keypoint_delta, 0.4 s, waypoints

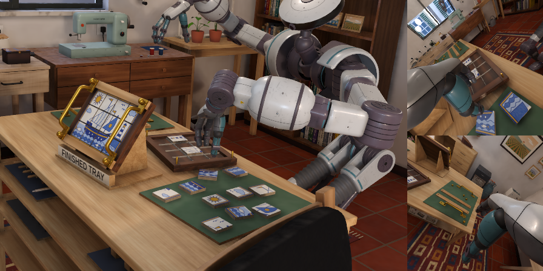R -103 399 2404, 0 100 0, -84 0 -55, 119, tips 21 -14 152, 30 130 154, 6 130 155. L 63 608 1675, -1 100 0, 36 1 -93, 67, tips 21 -14 153, 30 -101 154, 5 -102 154. Base. Camera 693, 2 32 95, 100 -8 0

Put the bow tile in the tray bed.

R500500500t500500500i500500500 L505505445467499489540501509t500500500m500500500 B500500500
